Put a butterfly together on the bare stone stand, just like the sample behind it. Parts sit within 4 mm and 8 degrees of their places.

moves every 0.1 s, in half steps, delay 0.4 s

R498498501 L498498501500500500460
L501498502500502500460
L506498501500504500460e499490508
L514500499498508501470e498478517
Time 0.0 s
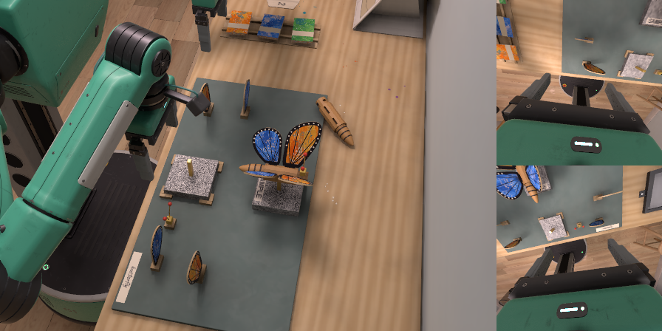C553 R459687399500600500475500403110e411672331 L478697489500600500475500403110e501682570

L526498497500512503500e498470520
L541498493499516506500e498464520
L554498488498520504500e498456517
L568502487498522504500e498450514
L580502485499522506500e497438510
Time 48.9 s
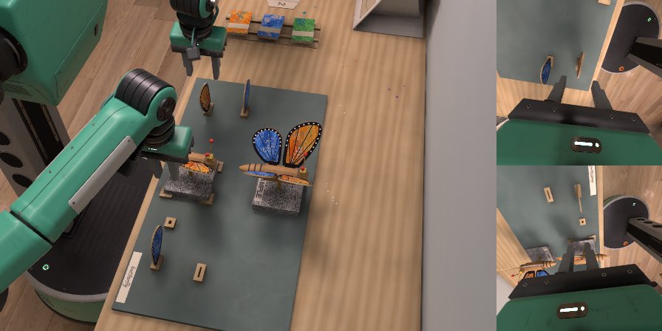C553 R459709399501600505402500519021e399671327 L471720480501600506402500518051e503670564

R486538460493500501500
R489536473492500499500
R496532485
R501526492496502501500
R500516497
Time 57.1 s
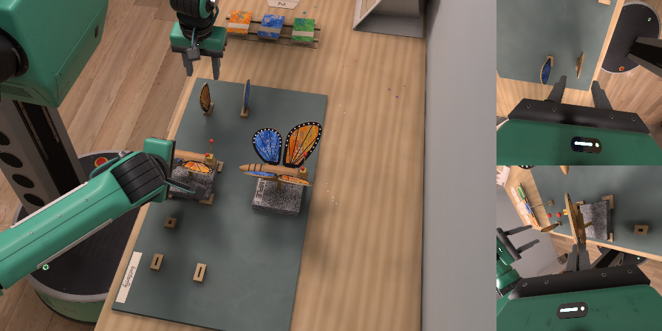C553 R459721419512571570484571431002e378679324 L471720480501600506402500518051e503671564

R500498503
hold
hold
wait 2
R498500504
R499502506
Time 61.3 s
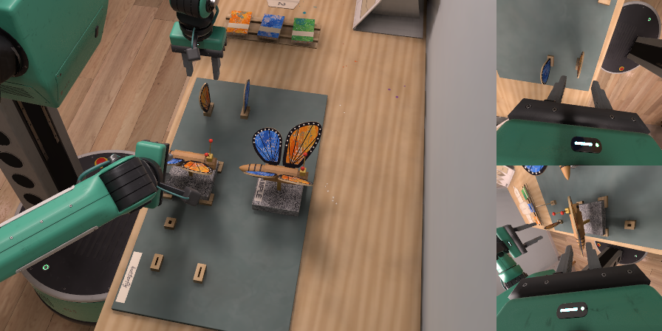C553 R457714411512570570484571431026e371676324 L471720480501600506402500518051e503671564

R493470472
R496478482
R498486491
hold
R498496501
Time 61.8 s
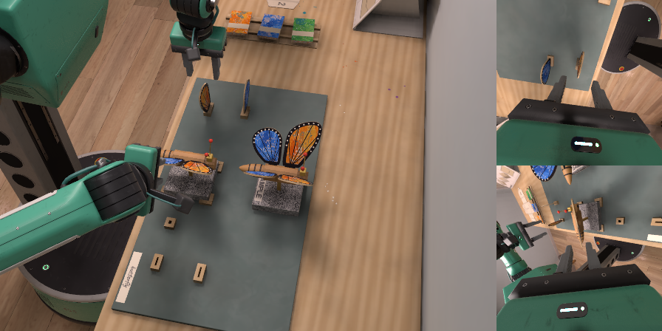C553 R456704401512570570484571431026e365673324 L471720480501600506402500518051e503671564

hold
hold
hold
L498504501500500500468
L500512503
L501524504
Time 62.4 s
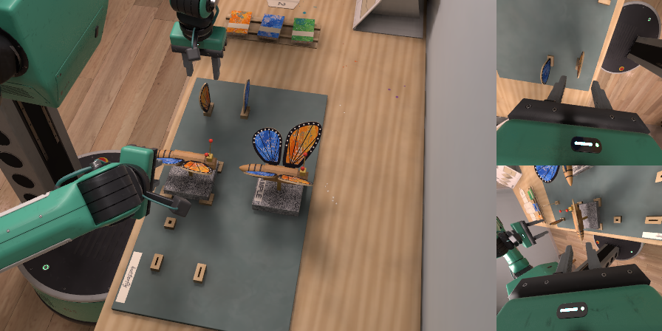C553 R455701398512570570484571431026e363672324 L471720480501600506402500518051e503671564

L501534504
L499538506
L498538504
L498540504
L500542503
L500540503
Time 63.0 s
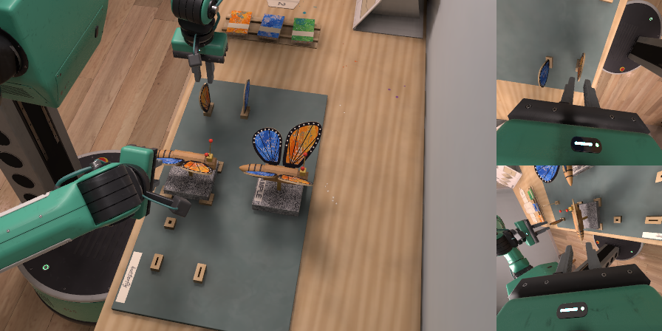C553 R455701398512570570484571431026e364672324 L471725480501600506402500518019e503674564

L500536503
L498526504
L499516506
L500506503
hold
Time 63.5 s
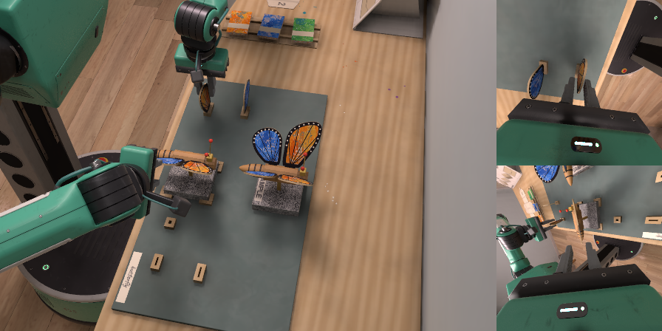C553 R455701398512570570484571431026e364672324 L471736481501600506402500518019e502680565

hold
hold
L500498503500500500482
hold
hold
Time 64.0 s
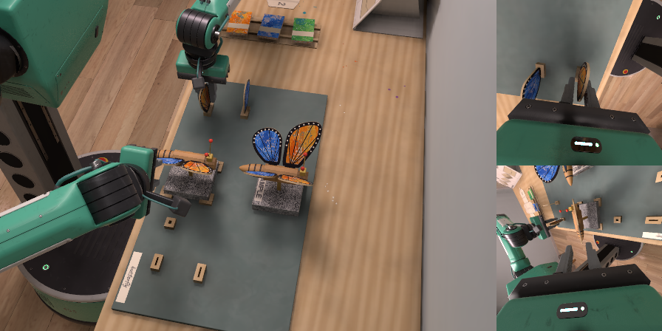C553 R455701398512570570484571431026e364672324 L472741481501600506402500518019e502683565

L498500501
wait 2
L498498501
L498494501
L498490501
L498486501
L498484501
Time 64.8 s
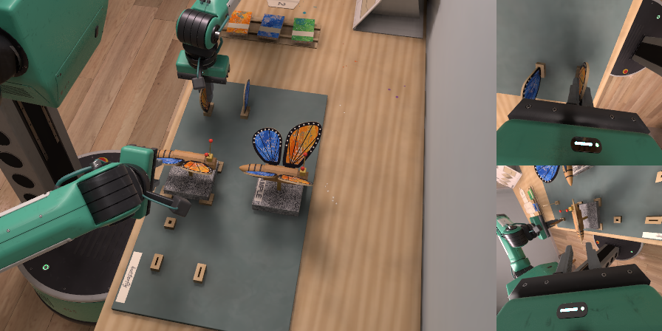C553 R455701398512570570484571431026e364672324 L472741481501600507402500518003e502683565

L500480503
L500476503
L498472501
L498468497498496501500
L498466494498490504500
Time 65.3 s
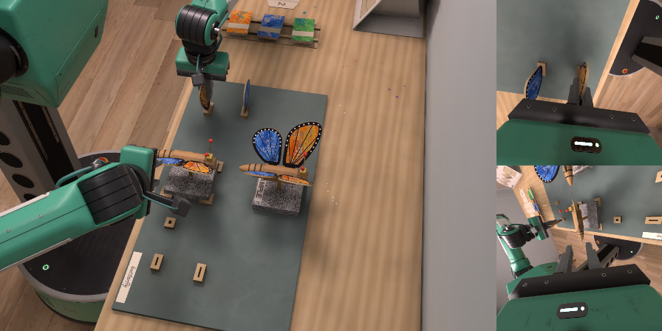C553 R455701398512570570484571431026e364672324 L472738481501600506402500518003e502682565

L498468491495482507500
L499470488492478509500
L498470484490472510500e499492508
L498470481490468513500
L499472476490466513500
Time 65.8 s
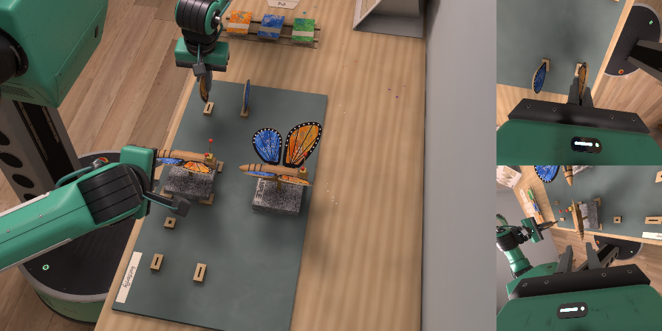C553 R455701398512570570484571431026e364672324 L472730480499600505401498513003e502678565

L499476473490466513500
L498478471489466511500
L496480472489466511500
L498480471487466513500
L499482470488466514500
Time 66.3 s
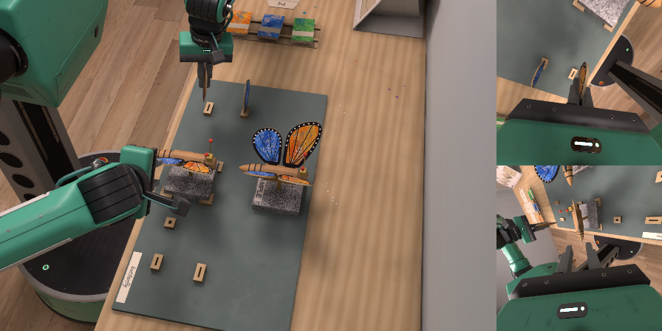C553 R455701398512570570484571431026e363672324 L471722474488599495402487486003e502677566

L501484469490466513500
L501486466489466511500
L501490466489466511500
L501492466489466511500
L501492466487466513500
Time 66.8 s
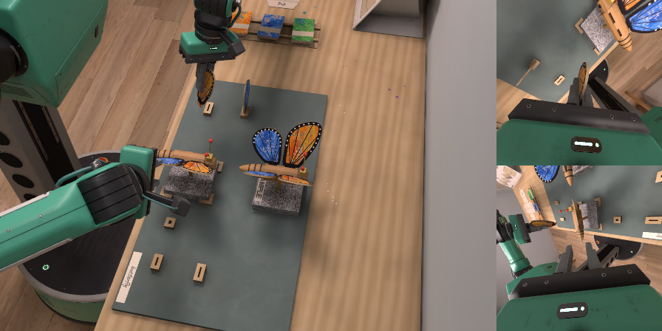C553 R455701398512570570484571431026e363672324 L471717466480596480413473458003e502679566

L501494466487466513500
L501496466490466513500e499512496
L500498464490468513500
L501500466489466511500
L501504469489466511500
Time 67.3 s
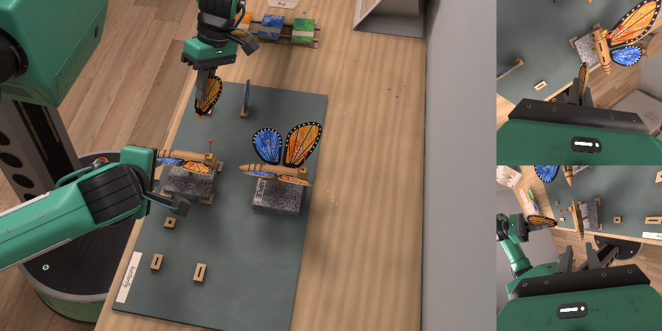C553 R455701398512570570484571431026e363672324 L472715456478591464434459437003e502683565

L501504469489466511500
L500508472489468511500
L498508478490472510500
L498508484492476509500
L499508488492482506500
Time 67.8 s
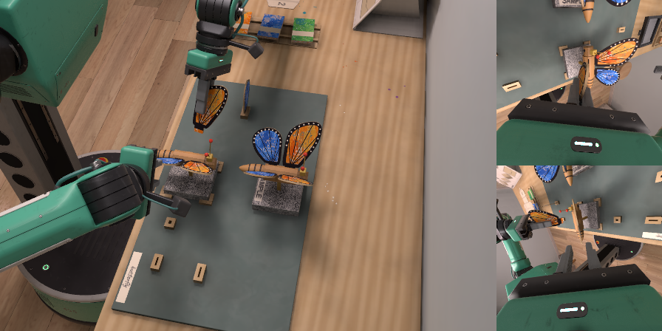C553 R455701398512570570484571431026e363671324 L472716447481584450462447425003e501687563

L499506493495488504500
L499504496
L498502497
hold
hold
